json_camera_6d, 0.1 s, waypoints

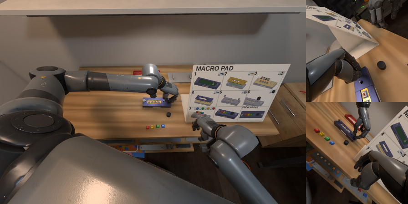R 213 146 554, 1 60 80, -16 -79 60, 31, tips 17 23 123, 26 71 125, 6 71 125, -13 40 67. L 93 -9 674, 0 56 83, -99 9 -6, 0, tips 18 -39 123, 24 -55 124, 6 -56 124, -13 -42 59. Head 22 56. Camera 595, 0 -56 -83
{"right": {"position": [0.213, 0.146, 0.554], "rotation": [-0.987, 0.134, -0.089, -0.160, -0.787, 0.596], "gripper": 0.031, "thumb": [0.017, 0.023, 0.123], "index": [0.026, 0.071, 0.125], "middle": [0.006, 0.071, 0.125], "ring": [-0.013, 0.040, 0.067]}, "left": {"position": [0.093, -0.009, 0.674], "rotation": [0.104, 0.825, -0.555, -0.995, 0.086, -0.058], "gripper": 0.000, "thumb": [0.018, -0.039, 0.123], "index": [0.024, -0.055, 0.124], "middle": [0.006, -0.056, 0.124], "ring": [-0.013, -0.042, 0.059]}, "head": [0.382, 0.978]}

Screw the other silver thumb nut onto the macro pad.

{"right": {"position": [0.213, 0.146, 0.554], "rotation": [-0.989, 0.121, -0.084, -0.147, -0.792, 0.593], "gripper": 0.031, "thumb": [0.017, 0.023, 0.124], "index": [0.026, 0.071, 0.125], "middle": [0.006, 0.071, 0.125], "ring": [-0.013, 0.040, 0.067]}, "left": {"position": [0.093, -0.009, 0.673], "rotation": [0.104, 0.825, -0.555, -0.995, 0.087, -0.058], "gripper": 0.003, "thumb": [0.018, -0.037, 0.123], "index": [0.024, -0.057, 0.124], "middle": [0.006, -0.058, 0.124], "ring": [-0.013, -0.042, 0.059]}, "head": [0.376, 0.977]}
